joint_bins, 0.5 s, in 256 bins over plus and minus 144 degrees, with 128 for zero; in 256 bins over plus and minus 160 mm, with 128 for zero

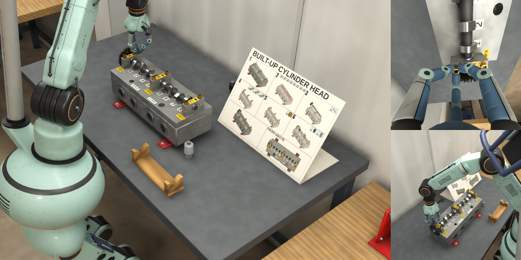R joints -32 22 94 -2 57 -112, 422 276 1010, -2 5 -100, -81 59 5, 8, tips 0 -12 146, 12 6 147, -10 6 146. Torso joints 265. Base. Camera -476 -1208 1988, 49 61 -62, 79 -62 1

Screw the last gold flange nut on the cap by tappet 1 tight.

128 128 128 128 128 181 0 128 130 127 127 128 127 129 127 127 128 128 128 128
